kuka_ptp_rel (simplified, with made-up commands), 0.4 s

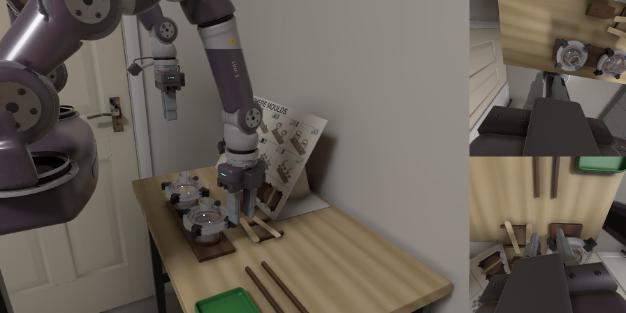R joints -11 41 17 104 -2 19 88, 427 -119 105, -1 -1 -100, -97 -26 1, 32. L joints 5 4 21 120 1 35 -4, 356 214 263, 1 -1 -100, 3 -100 1, 20. Torso joints 828. Base. Camera 161 -704 483, 37 86 -35, 92 -40 -1

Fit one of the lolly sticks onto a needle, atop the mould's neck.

R: PTP_REL {A1 -4.91, A2 11.73, A3 -3.24, A4 -14.26, A5 0.65, A6 5.74, A7 19.93}
L: PTP_REL {A1 15.54, A2 0.14, A3 -2.52, A4 -3.14, A5 0.16, A6 5.47, A7 -15.67}
